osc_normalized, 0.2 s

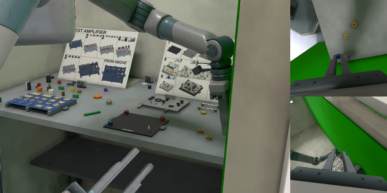R 221 -216 169, 81 36 46, 59 -43 -69, 30. L 607 61 70, 12 -13 -98, 74 68 0, 16. Base. Camera 23 -802 512, 32 89 -31, 94 -33 1

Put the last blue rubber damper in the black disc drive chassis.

[0.000, 0.000, 0.000, 0.000, 0.000, 0.000, 0.53, -0.216, 0.207, 0.004, 0.000, 0.000, 0.000, 1.00, 0.000, 0.000, 0.000]
